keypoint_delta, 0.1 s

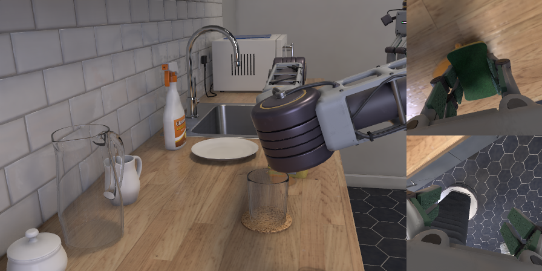R 554 159 1103, 0 100 0, 86 0 51, 112. L 200 370 970, 0 100 0, 34 0 94, 52. Camera 399, -1 29 96, 100 4 0

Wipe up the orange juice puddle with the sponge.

R500500499500500501500500501 L490502473499501493502501502
